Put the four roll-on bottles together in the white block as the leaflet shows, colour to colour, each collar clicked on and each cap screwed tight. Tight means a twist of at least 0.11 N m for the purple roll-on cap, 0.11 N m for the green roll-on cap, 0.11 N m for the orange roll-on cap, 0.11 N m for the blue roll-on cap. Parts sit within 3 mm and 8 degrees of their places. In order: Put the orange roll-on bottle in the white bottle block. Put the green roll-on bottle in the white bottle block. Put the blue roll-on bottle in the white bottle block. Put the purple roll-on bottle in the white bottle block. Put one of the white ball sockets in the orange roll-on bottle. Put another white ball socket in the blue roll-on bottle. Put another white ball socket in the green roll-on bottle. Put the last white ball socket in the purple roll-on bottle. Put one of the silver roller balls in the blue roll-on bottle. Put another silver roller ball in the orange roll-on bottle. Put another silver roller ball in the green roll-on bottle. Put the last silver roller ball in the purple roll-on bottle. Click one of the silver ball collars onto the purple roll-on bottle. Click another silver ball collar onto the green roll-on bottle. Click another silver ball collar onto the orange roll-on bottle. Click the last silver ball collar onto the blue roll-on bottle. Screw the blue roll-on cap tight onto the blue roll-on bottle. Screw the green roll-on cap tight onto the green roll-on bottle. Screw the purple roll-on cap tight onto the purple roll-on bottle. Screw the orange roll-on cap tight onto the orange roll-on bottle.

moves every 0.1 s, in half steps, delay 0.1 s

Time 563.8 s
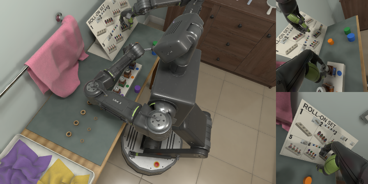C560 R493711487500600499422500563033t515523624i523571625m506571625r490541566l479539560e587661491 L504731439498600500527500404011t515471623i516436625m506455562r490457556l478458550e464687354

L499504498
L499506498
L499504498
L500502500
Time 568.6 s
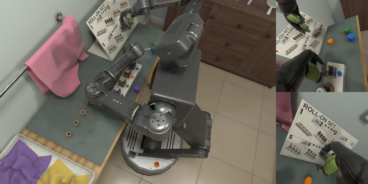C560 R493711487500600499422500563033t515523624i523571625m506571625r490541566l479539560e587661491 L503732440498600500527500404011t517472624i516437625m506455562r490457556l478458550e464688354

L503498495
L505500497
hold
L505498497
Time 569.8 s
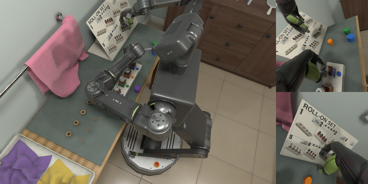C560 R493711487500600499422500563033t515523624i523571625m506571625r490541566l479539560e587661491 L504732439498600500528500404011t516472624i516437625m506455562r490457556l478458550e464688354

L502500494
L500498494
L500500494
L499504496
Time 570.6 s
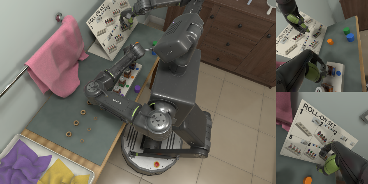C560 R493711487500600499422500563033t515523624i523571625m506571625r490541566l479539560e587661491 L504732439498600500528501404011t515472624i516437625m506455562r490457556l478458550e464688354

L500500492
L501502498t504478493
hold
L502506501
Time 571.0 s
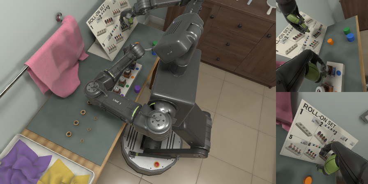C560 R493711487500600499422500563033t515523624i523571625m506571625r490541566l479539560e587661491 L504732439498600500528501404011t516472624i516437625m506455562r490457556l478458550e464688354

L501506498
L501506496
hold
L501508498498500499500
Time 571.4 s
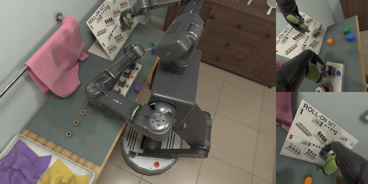C560 R493711487500600499422500563033t515523624i523571625m506571625r490541566l479539560e587661491 L504732439498600500528501404011t516472624i516437625m506455562r490457556l478458550e464688354

hold
L499510496
L499510496498500499500
hold
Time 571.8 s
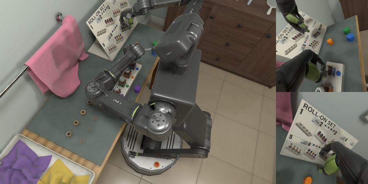C560 R493711487500600499422500563033t515523624i523571625m506571625r490541566l479539560e587661491 L504732439499600500527500404011t516472624i516437625m506455562r490457556l478458550e464688354

L501510498496500499500
L499512496
L499512496
L499510496498500499500
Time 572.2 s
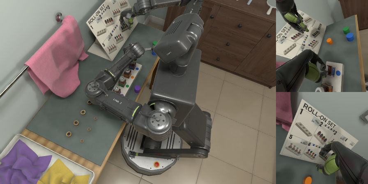C560 R493711487500600499422500563033t515523624i523571625m506571625r490541566l479539560e587661491 L504732439499600498527498404011t516472624i516437625m506455562r490457556l478458550e464688355

L499510498496500499500
hold
L499512496
L499512496498500499500
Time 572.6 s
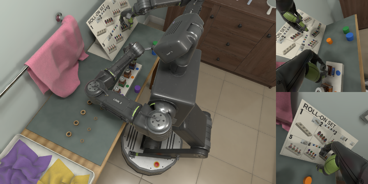C560 R493711487500600499422500563033t515523624i523571625m506571625r490541566l479539560e587661491 L504732439500600497527497404011t517472624i516437625m506455562r490457556l478458550e465688355

L499508496
hold
L499506496498500501500
hold
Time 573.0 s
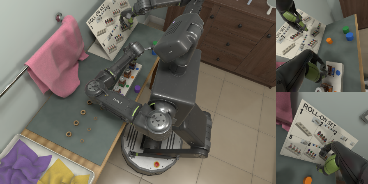C560 R493711488500600499422500563033t515523624i523571625m506571625r490541566l479539560e587661491 L504733439500600496527496404011t517472624i516437625m506455562r490457556l478458550e465688355

hold
hold
L499502496
L501502496
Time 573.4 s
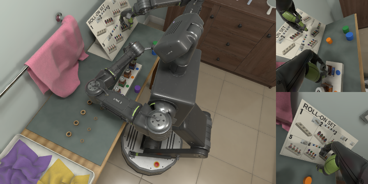C560 R493711487500600499422500563033t515523624i523571625m506571625r490541566l479539560e587661491 L504733439500600495527495404011t517472624i516437625m506455562r490457556l478458550e465688355

hold
L499500496
L500500494
hold
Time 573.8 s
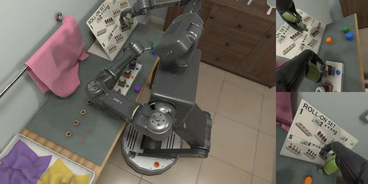C560 R493711487500600499422500563033t515523624i523571625m506571625r490541566l479539560e587661491 L504732439500600495527495404011t517472624i516437625m506455562r490457556l478458550e465688355

L499500498
L498500501
L500502500
L501504498
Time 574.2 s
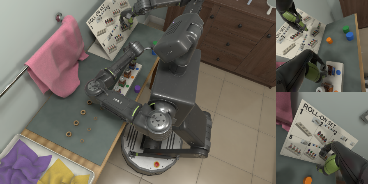C560 R493711487500600499422500563033t515523624i523571625m506571625r490541566l479539560e587661491 L504732439500600495527495404011t517472624i516437625m506455562r490457556l478458550e465688355

hold
L499504498
hold
L501502498
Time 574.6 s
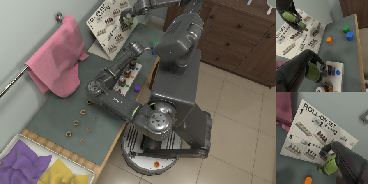C560 R493711487500600499422500563033t515523624i523571625m506571625r490541566l479539560e587661491 L504732439500600495527495404011t517472624i516437625m506455562r490457556l478458550e465688355

L502502501
L500502500
L502498499t501477493
L502500499
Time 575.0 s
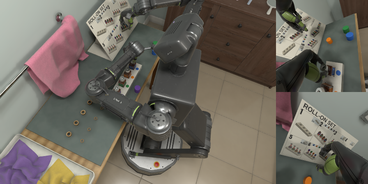C560 R493711487500600499422500563033t515523624i523571625m506571625r490541566l479539560e587661491 L504732439500600495527495404011t517472624i516437625m506455562r490457556l478458550e465688356

L504500499
L505498495
L503500495
L499502496
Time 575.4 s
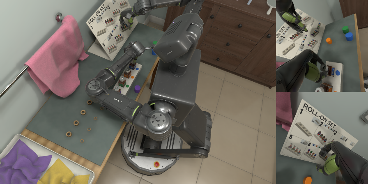C560 R493711487500600499422501563033t515523624i523571625m506571625r490541566l479539560e587661491 L505732439500600495527495404011t516472624i516437625m506455562r490457556l478458550e465688356

L499504498
L501504498
hold
L501504496
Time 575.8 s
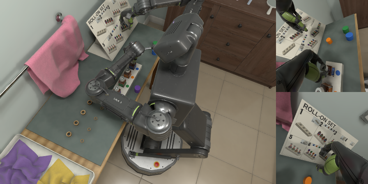C560 R493711487500600499422500563033t515523624i523571625m506571625r490541566l479539560e587661491 L505732439500600495527495404011t516472624i516437625m506455562r490457556l478458550e465688356

L502500492
hold
L499500496
L497500495
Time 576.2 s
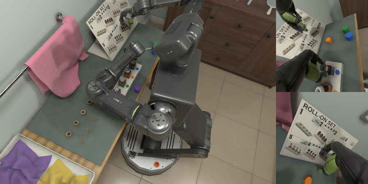C560 R493711488500600499422501563033t515523624i523571625m506571625r490541566l479539560e587661491 L505732439500600495527495404011t516472624i516437625m506455562r490457556l478458550e465688356

L497500495
L499502498
L501504498
L503504497
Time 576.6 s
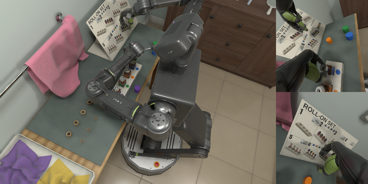C560 R493711487500600499422500563033t515523624i523571625m506571625r490541566l479539560e587661491 L504732439500600495527495404011t516472624i516437625m506455562r490457556l478458550e465688355

L501504496
hold
L496496499
L499496498
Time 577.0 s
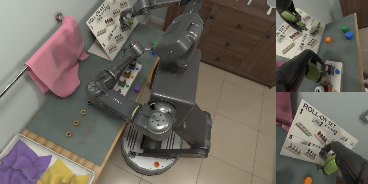C560 R493711487500600499422501563033t515523624i523571625m506571625r490541566l479539560e587661491 L504733439500600495527495404012t516472624i516437625m506455562r490457556l478458550e465688355

L501502498
L501508498
L501510498
L501512498
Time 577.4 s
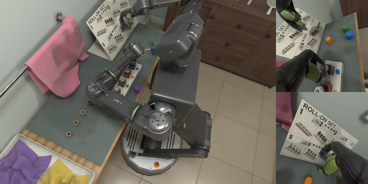C560 R493711487500600499422500563033t515523624i523571625m506571625r490541566l479539560e587661491 L504734439500600495527495404012t516472624i516437625m506455562r490457556l478458550e465689355

L501512496t504477492i503521492
L501510496
hold
L501510496501500498500
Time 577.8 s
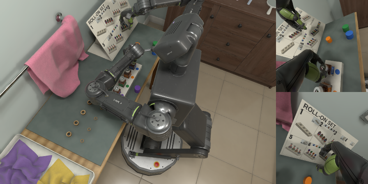C560 R493711487500600499422500563033t515523624i523571625m506571625r490541566l479539560e587661491 L504735439500600495527496404012t516473624i517438625m506455562r490457556l478458550e465690355

L501510496502500499500
L501510496
L501512496
L501512496500500500500
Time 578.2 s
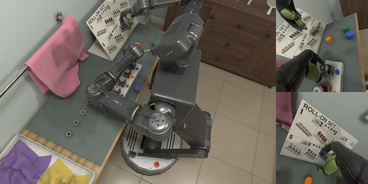C560 R493711487500600500422500563033t515523624i523571625m506571625r490541566l479539560e587661491 L504735439500600497527497404012t516473624i517438625m506455562r490457556l478458550e465690354

hold
hold
L501498498500500500500
hold
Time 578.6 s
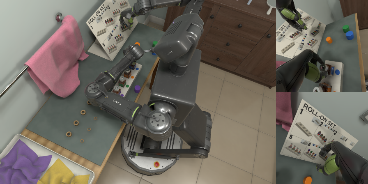C560 R493711487500600499422500563033t515523624i523571625m506571625r490541566l479539560e587661491 L504735439500600498527498404012t516473624i517438625m506455562r490457556l478458550e464690354

hold
hold
hold
hold
L501498498
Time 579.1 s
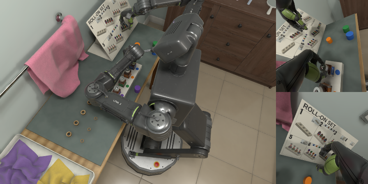C560 R493711487500600499422500563033t515523624i523571625m506571625r490541566l479539560e587661491 L504735439500600498527498404012t517473624i517437625m506455562r490457556l478458550e464690354

L499494498
L499492498
L501490498
L502490499
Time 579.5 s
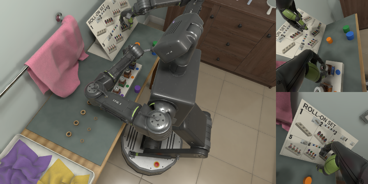C560 R493711488500600499422501563033t515523624i523571625m506571625r490541566l479539560e587661491 L504734439500600498527498404012t517472624i517437625m506455562r490457556l478458550e464690354

hold
hold
L501496498
hold
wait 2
